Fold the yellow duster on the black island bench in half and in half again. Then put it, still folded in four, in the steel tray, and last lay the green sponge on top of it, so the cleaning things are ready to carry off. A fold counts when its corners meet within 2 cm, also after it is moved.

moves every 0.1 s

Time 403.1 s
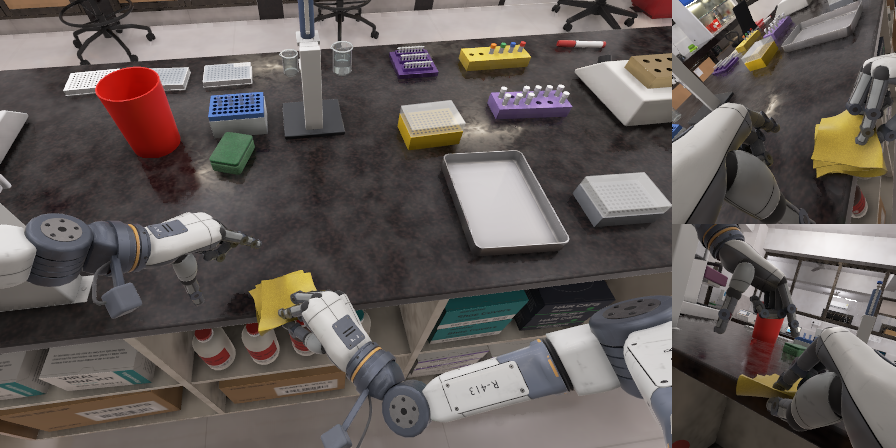C553 R481638307431561538473429565000t515533625i517552626m506544570r490541562l478540556e579593282 L459627319527596503434521428072t515513623i515395624m506456577r490460567l478462563e397544261

L502500496502497498500t500483502i500512502m500500496r500500499
L504500491505493494500i500518502
L504500488506491491500t500487500i500516501
L503500488506492492500t500491499i500512500
L503500489505493493500t500489500i500511500
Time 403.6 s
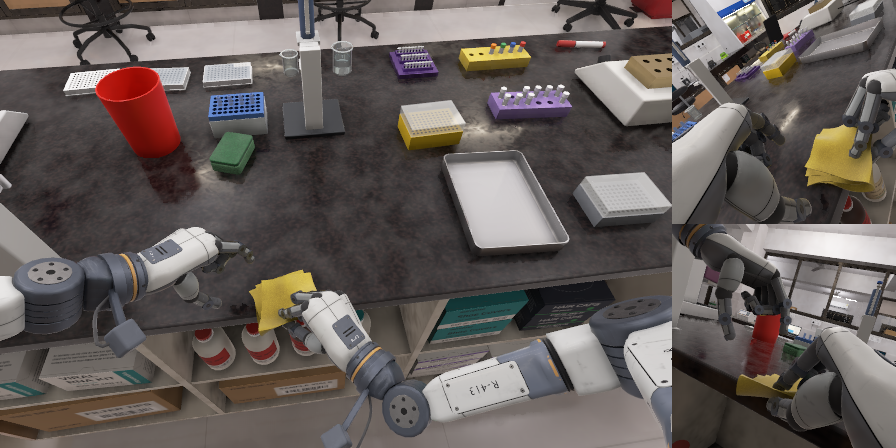C553 R481638307431561538473429565000t515533625i517552626m506544570r490541562l478540556e579593282 L461626315536592516447534423041t515493624i515416625m506456575r490460566l479461560e392554250

L504500491504493494500t500493500i500505500m500500499
L503501492504494494500t501480498i501518498m500500497r500499498l500500498
L501501493504495495500t500497500i500503500m501500500r500499500l500501500
L502500493503496495500t500498500i500504500m500500501r500500501
L503499494503496496500t500505501i500494501l500500501
